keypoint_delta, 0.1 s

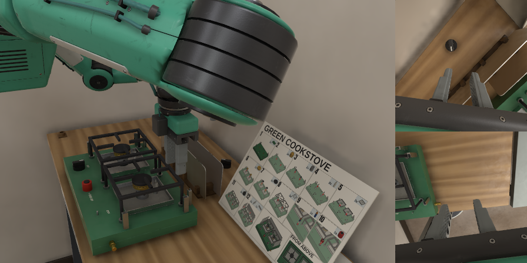R -36 395 686, 0 100 0, 48 0 -88, 40. L 78 505 1220, 14 98 -10, -53 -1 -85, 30. Base. Camera 717, 1 42 91, 100 -3 0

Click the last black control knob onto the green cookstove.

R500500500 L524499504509501503499500508 B500500500
